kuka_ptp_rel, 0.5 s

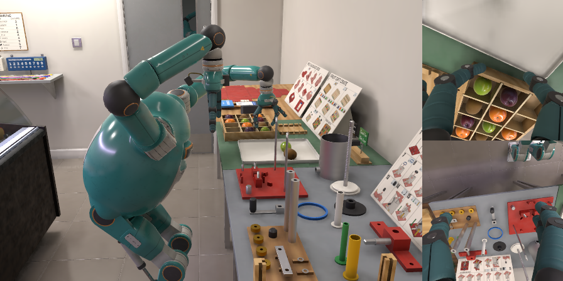R joints 70 135 1 109 144 -113 -55, 288 -350 307, 0 0 -100, 0 100 0, 126, tips 0 -75 146, 12 74 147, -12 74 147. L joints 119 89 -72 107 -79 95 -109, 506 312 98, 7 4 -100, -90 -42 -8, 102, tips 0 58 145, 12 -18 147, -12 -103 128. Torso joints 335. Base. Camera 345 -1449 629, -6 94 -33, 100 5 -2

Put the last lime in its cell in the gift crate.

R: PTP_REL {A1 -0.12, A2 0.08, A3 0.15, A4 -0.16, A5 0.04, A6 -0.05, A7 -0.06}
L: PTP_REL {A1 2.48, A2 -14.38, A3 -0.47, A4 -10.27, A5 -1.42, A6 -0.91, A7 -29.08}
L: GRIP(102.3)
